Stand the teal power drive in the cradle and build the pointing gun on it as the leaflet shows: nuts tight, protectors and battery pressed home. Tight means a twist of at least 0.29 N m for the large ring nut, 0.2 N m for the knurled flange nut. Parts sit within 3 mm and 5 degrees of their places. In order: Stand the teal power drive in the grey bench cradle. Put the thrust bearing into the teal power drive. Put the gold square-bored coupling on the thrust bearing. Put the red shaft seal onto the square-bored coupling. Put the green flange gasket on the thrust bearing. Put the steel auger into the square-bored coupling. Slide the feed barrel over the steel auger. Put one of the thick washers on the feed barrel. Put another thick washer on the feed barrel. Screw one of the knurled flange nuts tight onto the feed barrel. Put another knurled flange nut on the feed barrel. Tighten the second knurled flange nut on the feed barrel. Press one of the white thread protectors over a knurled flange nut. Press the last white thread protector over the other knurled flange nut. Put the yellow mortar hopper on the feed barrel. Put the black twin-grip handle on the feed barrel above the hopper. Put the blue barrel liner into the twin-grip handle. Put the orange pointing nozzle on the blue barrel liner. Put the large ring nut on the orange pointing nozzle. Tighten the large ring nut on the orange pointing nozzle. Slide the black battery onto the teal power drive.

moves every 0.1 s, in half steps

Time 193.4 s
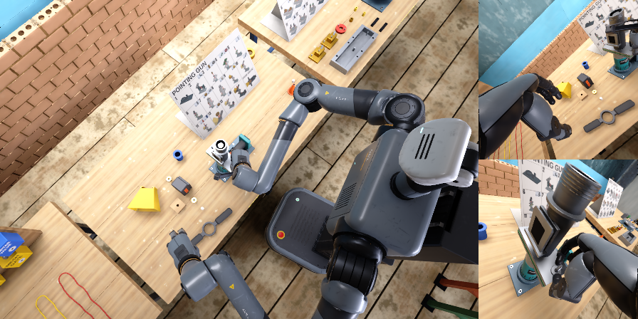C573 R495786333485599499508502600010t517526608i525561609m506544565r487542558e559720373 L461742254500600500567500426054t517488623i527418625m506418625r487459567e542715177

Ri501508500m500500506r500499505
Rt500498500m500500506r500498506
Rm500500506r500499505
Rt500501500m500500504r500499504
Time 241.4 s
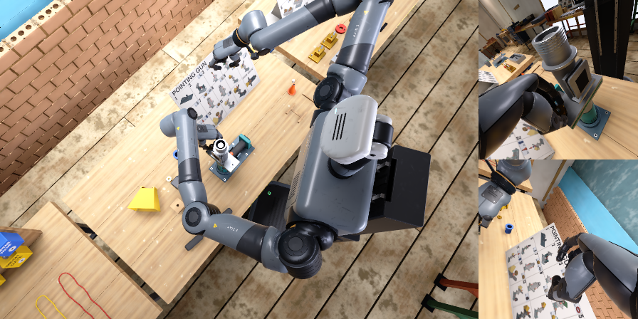C573 R486743417499600499400499494016t517524608i526568609m506544575r487540566e591656415 L473780350508599485410500456020t517471623i525433624m506435624r487460562e473715268

L498500496500392500500t500501501i500501501m500502501r500500505
L500500496500394500500r500500504
L502500498502402500500t500502500i500503500
L502500500502440500500t500498499i500500499m500501499
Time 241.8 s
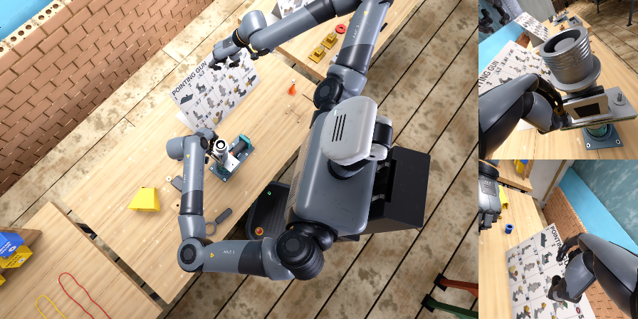C573 R486743417499600499400499494016t517524608i526568609m506544575r487540566e591656415 L473779350516599494467500406021t517472624i525434625m506436625r487460566e472719245

L502500500502484500500t500498500i500503500
L500502500500536500500t500497499i500501500m500502499
L498502502500580500500t500493499i500503500m500504499r500500498
L500500504500600498500t500492498i500504499m500505499r500500497
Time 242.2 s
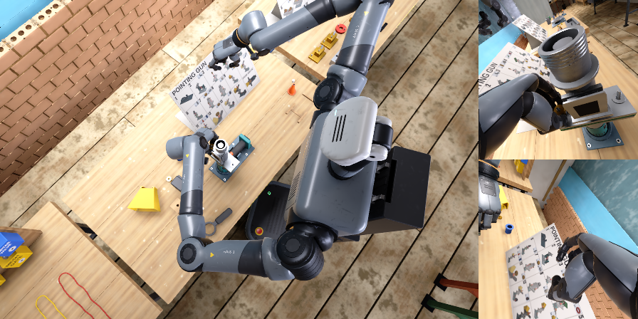C573 R486743417499600500400499494016t517524608i526568609m506544575r487540566e592656415 L473780350514599491448500415017t517469623i525434625m506437624r487460566e471718250

L502498502500606498500t501492498
L504498500500608500500i500505499m500504499r500500497
L504498500500606502500t500493498i500504499m500503499
L504498498498568500500t500497499i500501499m500501499r500500499e524476580
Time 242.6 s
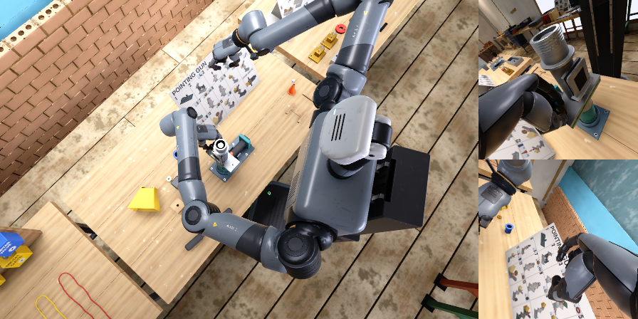C573 R486743417499600500400499494016t517524608i526568609m506544575r487540566e592656415 L473780350504599485402501478015t517469623i525435625m506438624r487460562e475714275

L502498498498520500500t500501500i500499500m500499500r500500502
L500498496498466502500i500498500m500498500
L498500496500420502500t500501500i500497500m500498500
L496500496500396502500t500501500i500497500m500497500e473522380
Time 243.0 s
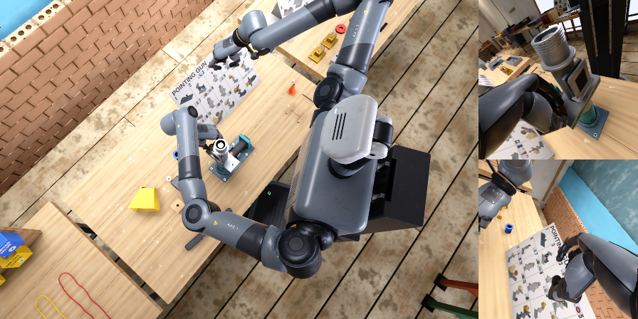C573 R486743417499600499400499494016t517524608i526568609m506544575r487540566e591656415 L473780350507599485408500460020t517471623i525434624m506437624r487460564e474714270

L498500496500392500500i500501500m500500501r500500503
L500502496500394500500t500498500i500500501
L500502498502398500500t500493499i500502500m500503499r500500501
L502498498502428500500t501488497i500504499m500505498r500500497e500500430
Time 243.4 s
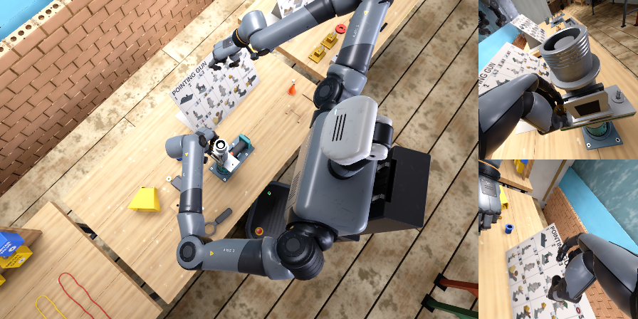C573 R486743417499600499400499494016t517524608i526568609m506544575r487540566e591656415 L473780350516598493464499407019t517470623i525433625m506436625r487460567e472718246

Lt501487496i500506498m500506497
L502500502502524500500t502488497r500500497
L502500504502570500500t503489497m500507498r500500497
L502498504500594500500m500506498r500500497
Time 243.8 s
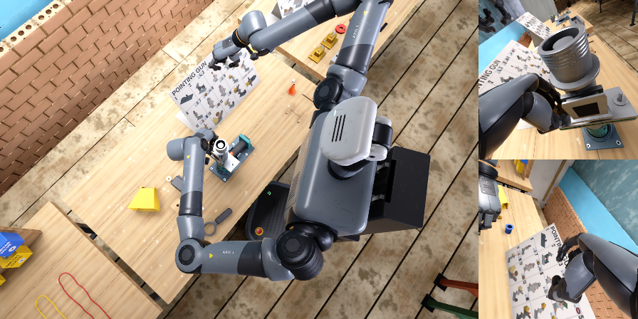C573 R486743417499600500400499494016t517524608i526568609m506544575r487540566e591656415 L473780350515599492453500412015t517468623i525434624m506437624r487460562e471716248

L504498502500604500500t501490497r500500497
L504498502500608500500r500500497
L504498500500608500500
L504498498498582500500t500495498i500503499m500502499
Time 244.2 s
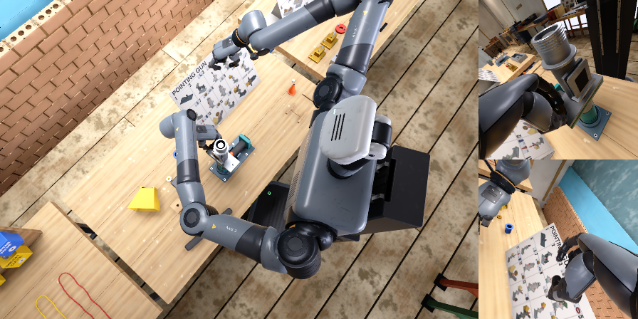C573 R486743417499600500400499494016t517524608i526568609m506544575r487540566e591656415 L473780350505599485404501472015t517468623i525435624m506438624r487460559e474713273

Lt501500500i500499500m500499500r500500502
L500498498498482502500t501500500r500500502
L498500498500432502500t501500500i500497500m500498500e472508426
L498502496500402502500t500500499i500497500m500497500
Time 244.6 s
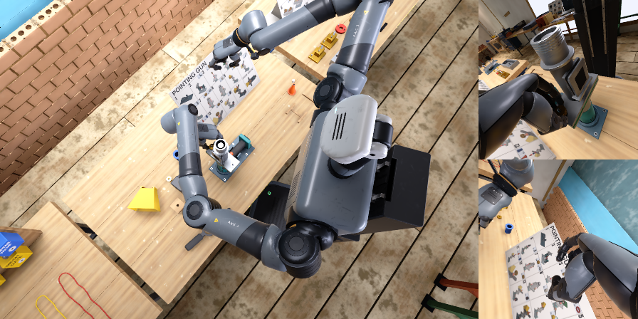C573 R486743417499600499400499494016t517524608i526568609m506544575r487540566e591656415 L473780351506599484406501466020t517472623i525434624m506437624r487460560e474713272

L498502494500392500500t500501499i500497500m500497500
L498500496500392500500t499501501i500502501m500501501r500500506
L498500496500396502500t499502501i500502501
L502500498502416502500i500503501e500500416
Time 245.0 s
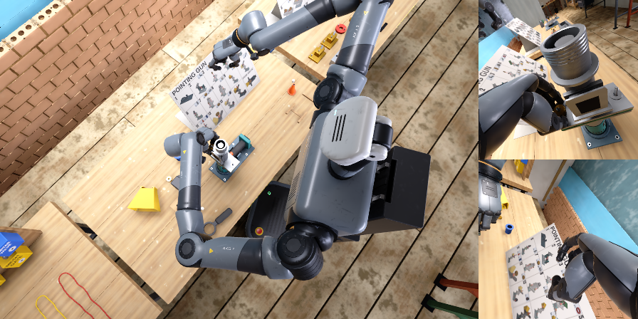C573 R486743417499600499400499494016t517524608i526568609m506544575r487540566e591656415 L473780350515598491458499409022t517473624i525433625m506435625r487460565e471716248

L504498500504458500500t500497499i500500499m500501499
L500500500502506500500t501492498i500502499m500503498r500500499
L496502500500556500500t501488497i500504499m500505498r500500497
L498500502500588500500t501489497i500504499m500506498
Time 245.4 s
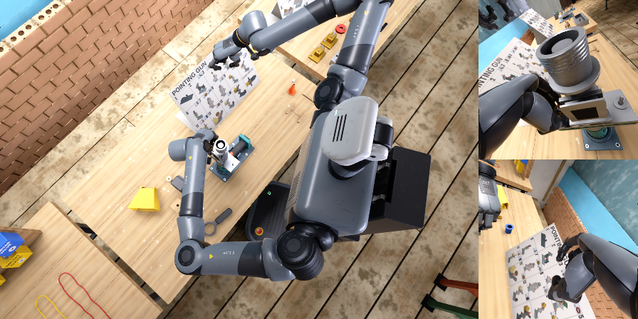C573 R486743417499600500400499494016t517524608i526568609m506544575r487540566e591656415 L473780350515599492457500410017t518468623i525435624m506436624r487460565e470715247

L500498504502602498500i500504499m500507498r500500497
L502498504500608498500i500504499r500500497
L504498502500608500500
L504498502500594500500t500494499i500502500m500504499
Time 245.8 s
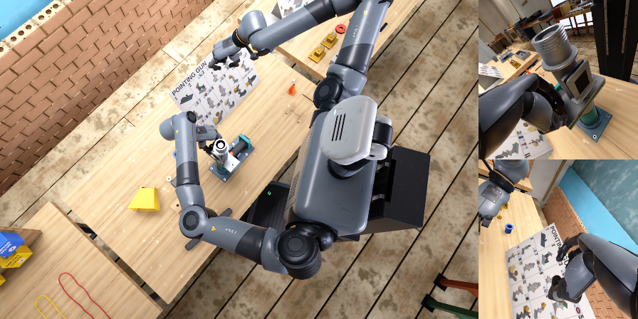C573 R486743417499600500400499494016t517524608i526568609m506544575r487540566e591656415 L473780350506599485406501467015t518468623i525436624m506437624r487460561e474713272

L502498500498550500500t500498500i500500499m500501500r500500501
L502498500498498502500t500500499i500499500m500499500r500500502
L500500498500446502500t500500499i500498500m500498500e474504442
L498500496500410502500t500500499i500497501m500497500
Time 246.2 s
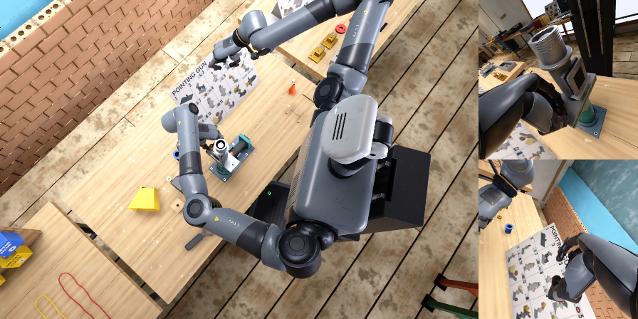C573 R486743417499600499400499494016t517524608i526568609m506544575r487540566e591656415 L473780350505599484405501470019t518471623i525435624m506436624r487460563e474712273

L498500496500396500500t500501500m500497500
L498500498500392500500t499503501i500502501m500502500r500500504
L500500498500396500500t499498500i500501500
L500500498502406500500t500492499i500503499m500505499r500499500e498498408
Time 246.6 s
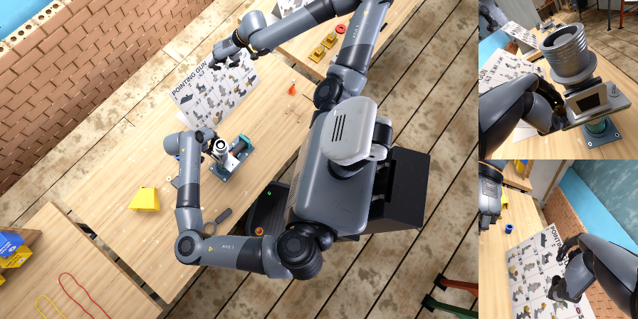C573 R486743417499600499400499494016t517524608i526568609m506544575r487540566e591656415 L473780350515598491453499412021t517472623i525435625m506435625r487460566e470715249

L502500498502446500500t501487497i500505498m500506498r500500497
L502500498502492500500r500500497
L500502502500540500500i500505499m500506498r500500497
L500500504500578500500t501491498r500500497
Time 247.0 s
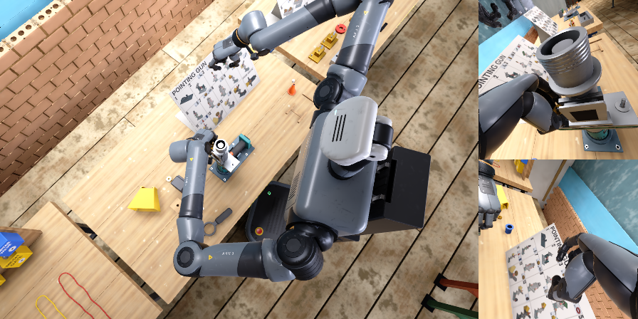C573 R486743417499600500400499494016t517524608i526568609m506544575r487540566e591656415 L473780350516599493463500407015t517468623i525436624m506437624r487460563e470714246

L502498504500598500500
L502498502500606500500r500500497
L502500500500608498500
L504498500500604500500t500492498i500504499m500504499r500499497
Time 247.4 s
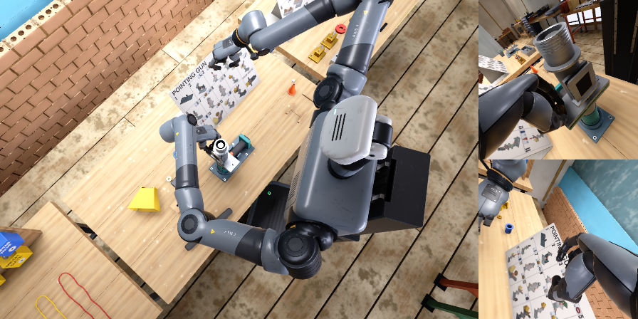C573 R486743417499600500400499494016t517524608i526568609m506544575r487540566e591656415 L473780350508599486409501460015t517468623i525436624m506438624r487460559e473713269

L504498500498570500500t500493498i500503499m500503499
L502498498498528500500t500494499r500499499
Lt500495499i500501500m500501499r500499499
Lt500496499
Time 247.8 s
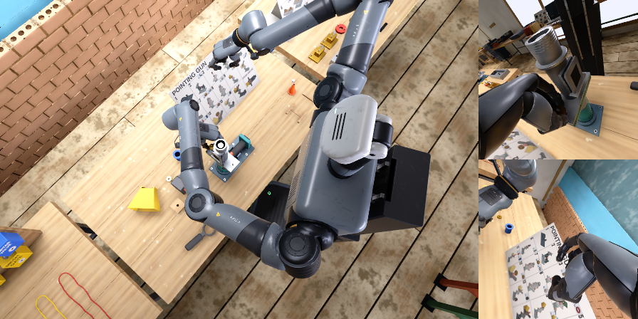C573 R486743417499600499400499494016t517524608i526568609m506544575r487540566e591656415 L473780350503599484401501490016t517469623i525436624m506438624r487458557e476711279

L500500498498500502500t500497499i500501500r500499500
L500500500498498502500t500499500i500501500m500501500r500500501
L500500498500492502500t501500500i500500499
L498500498500458502500t500501500i500499500m500499500r500501500e478502454
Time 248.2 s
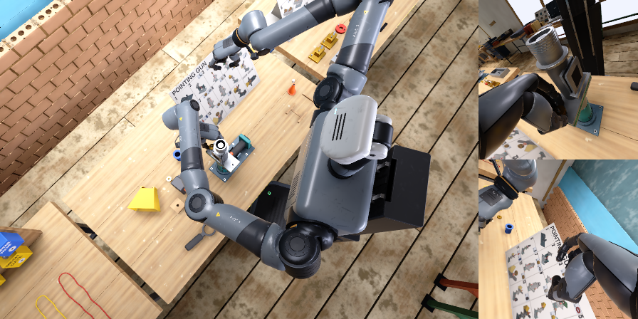C573 R486743417499600499400499494016t517524608i526568609m506544575r487540566e591656415 L473780350502599484401500488017t517471624i525436624m506437624r487458557e476711279

L496500498500418500500t500501500i500498500m500498500
L496500496500398500500t500502500i500497500m500497500
L498500494502394500500t500499500i500500501m500500501r500501507e477510378
L500500496502398500500t500496499i500501500m500502499r500501509
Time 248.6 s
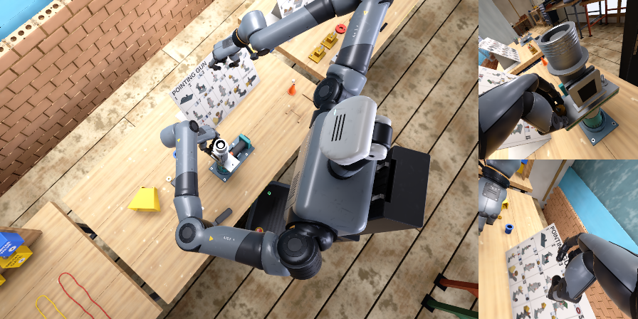C573 R486743417499600499400499494016t517524608i526568609m506544575r487540566e591656415 L473780350512599488431500427022t517472624i525433624m506435625r487459559e470713257

L500500498502402500500t500490498i500504499m500505498r500500506
L500498500502428500500t501487496i500506498m500506497r500499499
L502498500502468498500r500500497
L500500500502516498500r500500497
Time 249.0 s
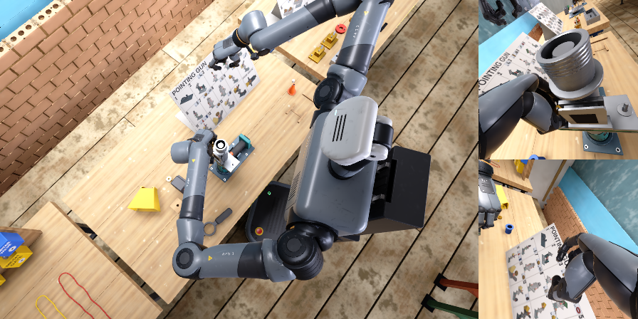C573 R486743417499600500400499494016t517524608i526568609m506544575r487540566e591656415 L473780350517598496476500403015t516468623i525435624m506437624r487459563e470713243

L500500502500562500500r500500497
L502500504500592500500t502492498m500504499
L504498504500602500500t501491498i499506499r500500497
L504498502500606500500m500504499r500499497
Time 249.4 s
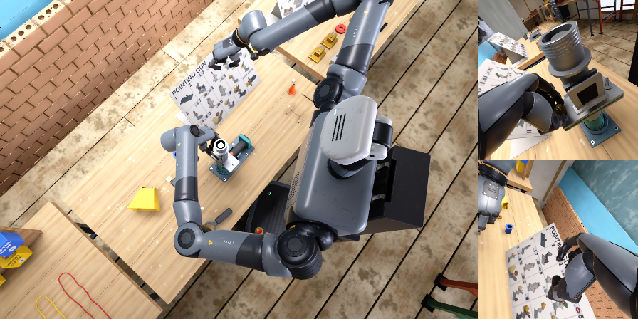C573 R486743417499600500400499494016t517524608i526568609m506544575r487540566e591656415 L473780350512599488425501434015t517468623i525435624m506438624r487459559e470713259

L504498500500608500500t501489497
L504498498498590500500t501493498i500503499m500502499
L504498498498546502500t500499500i500501500m500501500r500501501e518486552
L500500498498492502500t500501500i500499500m500499500r500501502
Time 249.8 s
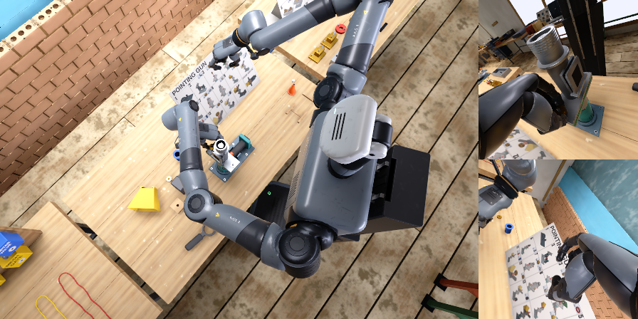C573 R486743418499600499400499494016t517524608i526568609m506544575r487540566e591656415 L473780351503599484401501488016t517470623i525435624m506438624r487458557e476710279

L498500496500440502500t500501500i500498500m500498500
L498500496500406502500t500501500i500497500m500497500e467514392
L498500494500394500500t501501500i500496500m500497500
L498500496500394500500t500499500i500501500m500498501r500501508e481502382
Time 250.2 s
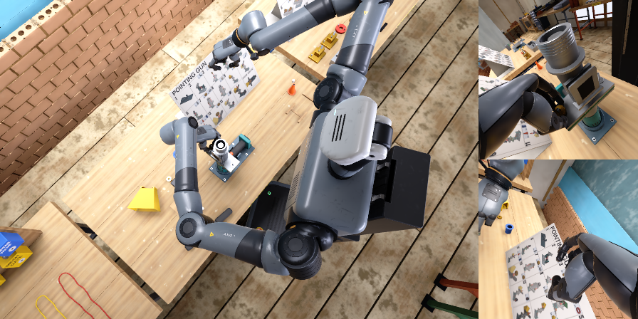C573 R486743417499600499400499494016t517524608i526568609m506544575r487540566e591656415 L473780350511599487424500434022t517472623i525432624m506435624r487459559e470713260

L498502498500400500500t500495499i500503500m500502500r500501507
L500500498502410500500t501490498i500506499m500505499r500500503
L502498498504448500500t501487497i500506499m500506498r500500497
L502500500502490500500r500500497
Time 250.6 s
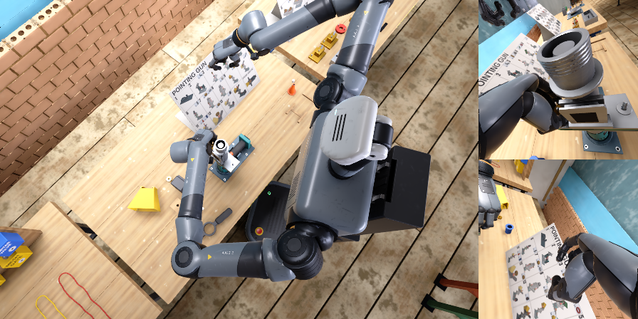C573 R486743417499600499400499494016t517524608i526568609m506544575r487540566e591656415 L473780350517598496475500403016t516469623i525435624m506436624r487460564e469712243

L500502502500538500500i500505499m500506498r500500497
L500500504500576500500r500500497
L502500504500596500500t501492498i500504499m500505499
L504500502500602500500m500504499r500500497
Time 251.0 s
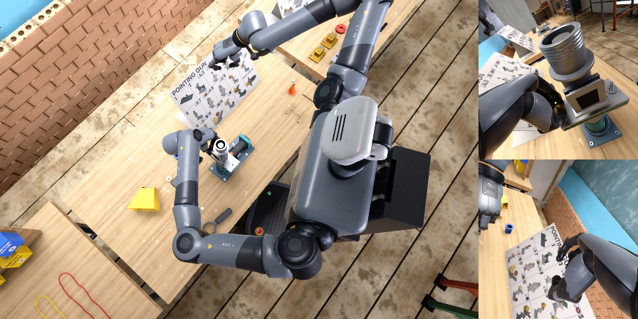C573 R486743417499600500400499494016t517524608i526568609m506544575r487540566e591656415 L473780350513599489433500426016t517468623i525436624m506436624r487460560e470712256

L504500502500606500500t501493498i500503499m500503499
L504500500498606500500t500495498i500502499r500499498
L504498498498574500500t500497500i500501500m500501500r500499500e528482586
L502498498498528500500t500499500i500499500m500499500r500500501
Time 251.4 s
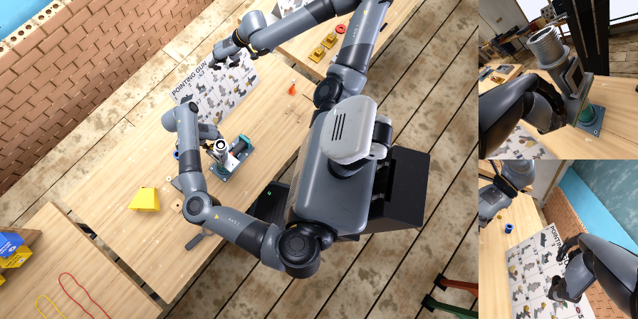C573 R486743417499600500400499494016t517524608i526568609m506544575r487540566e591656415 L473780350503599484401501486017t517470623i525436624m506437624r487459558e475710279

L500500498498470502500t500499500r500501502
L498502496500422502500t500500499i500497500m500498500
L496502496500398502500t500501499i500497500m500497500e467512384
L498500496500392500500t500499500i500500501m500501500r500500504
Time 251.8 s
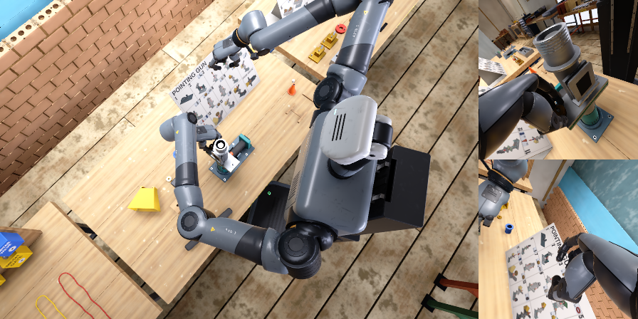C573 R486743417499600499400499494016t517524608i526568609m506544575r487540566e591656415 L473780350509599486417500444021t517471623i525433624m506434624r487460560e471712264

L500500496500396500500t500498500i500500501m500501500r500500507
L500502498500404500500t501494499i500502499m500503499r500500505e490490404
L500500498502424500500t501490497i500504498m500505498r500499499
L502498498504462500500t501488497i500505498m500506498r500500497
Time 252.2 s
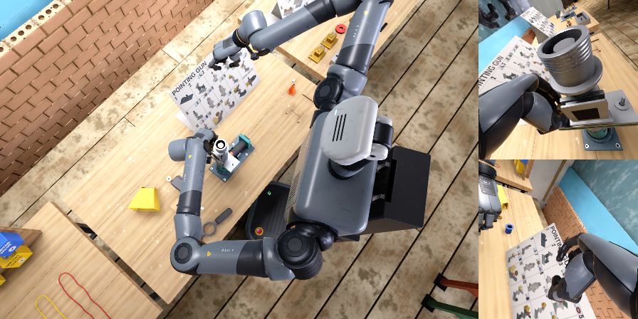C573 R486743417499600499400499494016t517524608i526568609m506544575r487540566e591656415 L473780350517598494472499404017t517469623i525435624m506436624r487460565e469710245

L500498500502506500500r500500497
L500500502500552500500r500500497
L502500504500582500500i500505499
L502498504500598500500r500500497
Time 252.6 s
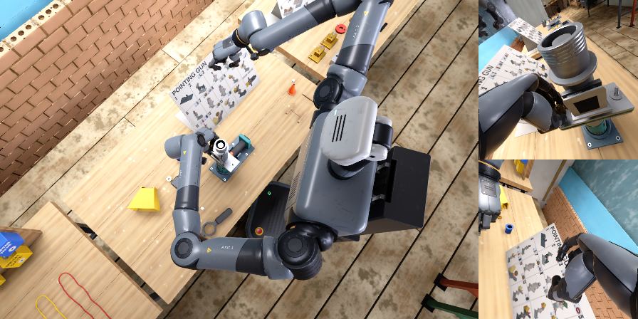C573 R486743417499600500400499494016t517524608i526568609m506544575r487540566e591656415 L473780350514599491444500417015t517467623i525435624m506437624r487460561e469711252

L504498502500606500500r500499497
L504498502500606500500
L504498500498600500500t501493498i500503499m500503499
L504498500498560500500t500497500i500501500m500501500r500501501e526486572
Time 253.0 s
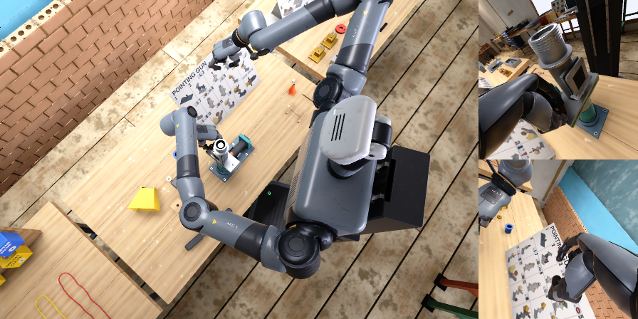C573 R486743417499600500400499494016t517524608i526568609m506544575r487540566e591656415 L473780350504599485402501480015t517468623i525435624m506437624r487459558e474710276

L502498498498510500500t500501500i500499500m500499500
L500500496498456502500i500498500m500498500
L498502496498414502500t500500499i500497500m500497500e466510404
L498500496500396500500t500501499i500497500m500497500
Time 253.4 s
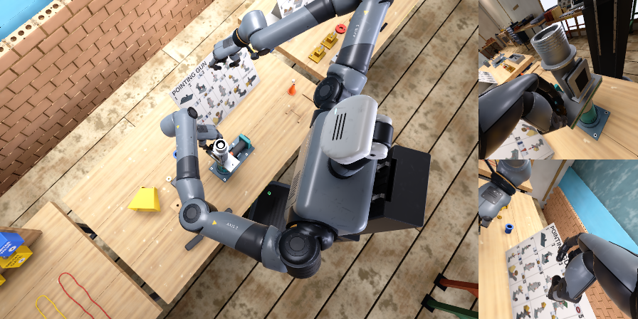C573 R486743417499600499400499494016t517524608i526568609m506544575r487540566e591656415 L473780350507599485410500456020t516471623i525434624m506435624r487460559e472711269

L498500496500394500500t501500500i500501501m500501501r500500508
L500500496500398500500t500501501i500503501e485490392
L500500496502404500500
L502500498502434500500t500498499i500500499m500500499
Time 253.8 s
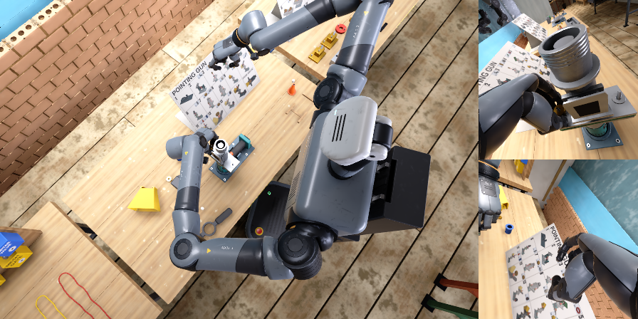C573 R486743417499600500400499494016t517524608i526568609m506544575r487540566e591656415 L473780350516598493465499406020t517472624i525434625m506436625r487460566e468709247

L502500500t500498500i500502500m500501500
L498502500502522500500i500502500m500501500
L498502500500564500500t500496499m500502499
L500500504500588500500t501491497i500504498m500504498r500500497
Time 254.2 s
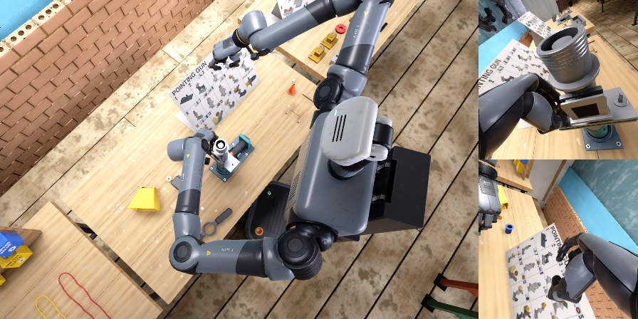C573 R486743417499600500400499494016t517524608i526568609m506544575r487540566e591656415 L473780350515599492455500411018t517470624i525435625m506436625r487460567e468710249

L502498504500600500500t501492498
L502496502500606500500r500500497
L504496500500608500500t500491498i500505499m500504499r500500497
L504496500500590500500t500495498i500503499m500503499r500500499e534482604
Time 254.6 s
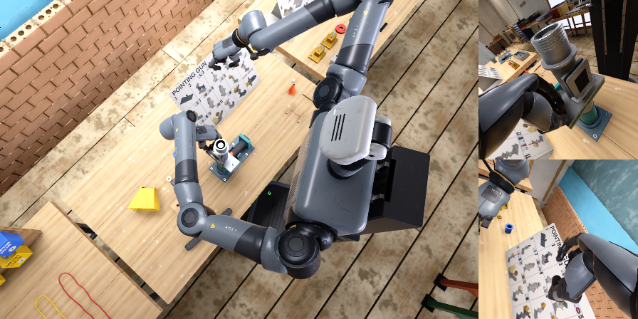C573 R486743417499600500400499494016t517524608i526568609m506544575r487540566e591656415 L473780350506599485405501469015t517468623i525436624m506437624r487460563e473710273

L502496500498546502500t500499500i500501500m500501500r500500501
L500498500498494502500t500501500i500499500m500499500
L498500498500440502500t500501500i500497500m500498500
L496500496500406502500t500501499i500497500m500497500
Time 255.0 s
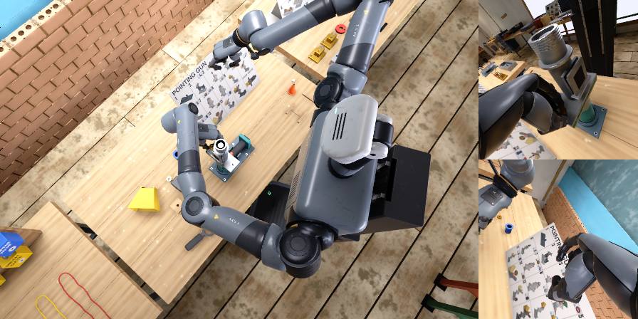C573 R486743417499600499400499494016t517524608i526568609m506544575r487540566e591656415 L473780351506599484405501469019t517471624i525435624m506437624r487460564e473710274

L498500494500394500500t500501499i500497500m500497500e467502380
L500500496500394500500t500500501i500502501m500501501r500500503
L500500498500402500500t500496500i500501500m500502500r500500502
L500500498502412500500t501491498i500503499m500505498r500500499
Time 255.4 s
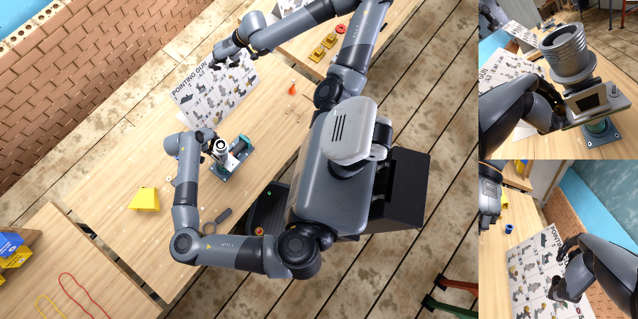C573 R486743417499600499400499494016t517524608i526568609m506544575r487540566e591656415 L473780350515598491453499411020t517471624i525434625m506435625r487460566e468709250

L502500498504446500500t501487496i500504498m500505497r500500497
L502498500504488500500t501489497i500504499m500504498r500500497
L502500502500532500500i500505499m500504499r500500497
L502500504500568500500t502491498m500505499r500500497
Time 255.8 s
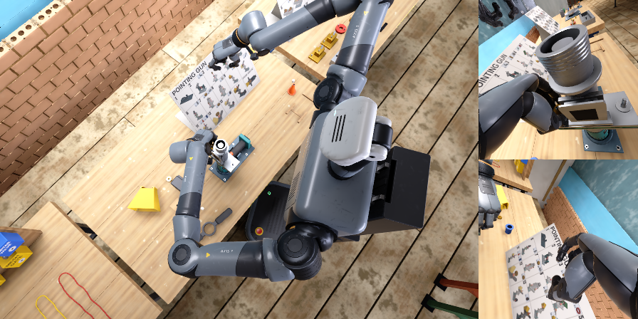C573 R486743417499600500400499494016t517524608i526568609m506544575r487540566e591656415 L473780350516599494465500406015t516467623i525434624m506437623r487460562e468708246

L502498504500590500500r500500497
L504498502500602500500t502490498r500500497
L504498502500606500500
L504498500498608500500e535486626
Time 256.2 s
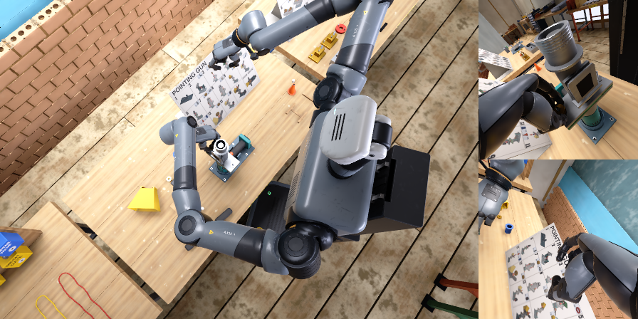C573 R486743417499600500400499494016t517524608i526568609m506544575r487540566e591656415 L473780350508599486411501454015t517468623i525435624m506438624r487460559e471710268

L504498498498584500500t501490497r500499498
L504498498498540500500t500492497m500503499
L502500498498510502500t500493498i500504500m500502500r500499499
Lt500493498i500502500m500501500r500498499
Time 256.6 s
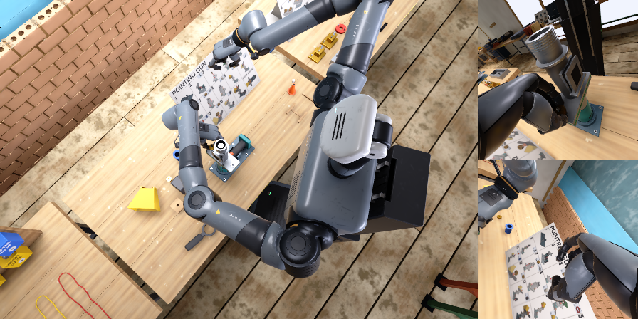C573 R486743417499600499400499494016t517524608i526568609m506544575r487540566e591656415 L473780350503599484401501490016t517469623i525435624m506438624r487459557e476709280

L500498496500500502500t500492498
L500500498t500494498
Lt501495499i500501500m500501500r500500501
Lt501496500m500500499r500501502
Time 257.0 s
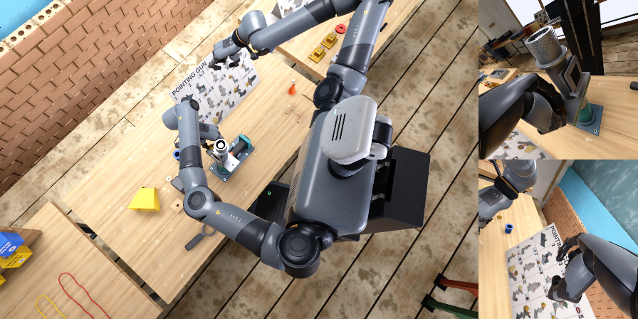C573 R486743417499600499400499494016t517524608i526568609m506544575r487540566e591656415 L473780350503599484401501490017t516470623i525435624m506438624r486457556e476709280

Lt501496499r500501502
L500500498500498502500t500498499m500501500r500500501
L500500498500494502500t500500499i500500499m500501501r500499498
L500500498498466502500t500501500i500499500m500499501r500499498
